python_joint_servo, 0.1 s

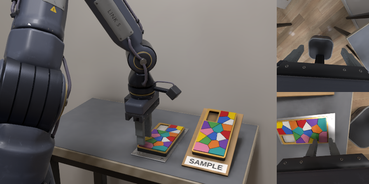R joints 0 30 -73 124 49 30 31, 223 -485 43, 6 -7 -100, -69 72 -9, 32. L joints -39 35 -5 82 -14 75 39, 446 -8 251, 0 0 -100, 0 -100 0, 110. Torso joints 504. Base. Camera -485 -191 437, 88 -35 -33, -37 -93 0
right.servo_j([-0.005, 0.531, -1.282, 2.166, 0.861, 0.521, 0.546])
right.gripper.move(0.032)
left.servo_j([-0.673, 0.606, -0.089, 1.437, -0.246, 1.310, 0.684])
left.gripper.move(0.110)
torso.move(0.504)
base.move(0.000, 0.000, 0.000)

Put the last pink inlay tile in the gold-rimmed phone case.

right.servo_j([-0.183, 0.524, -1.492, 2.108, 0.720, 0.669, 0.675])
right.gripper.move(0.072)
